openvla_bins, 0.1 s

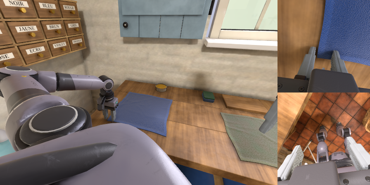R 271 87 199, 0 86 52, 45 46 -76, 94. L -158 135 685, -1 86 51, 96 16 -24, 35. Camera 489, 0 -86 -52

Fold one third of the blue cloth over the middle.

128 128 128 128 128 128 255 128 128 128 128 128 128 95
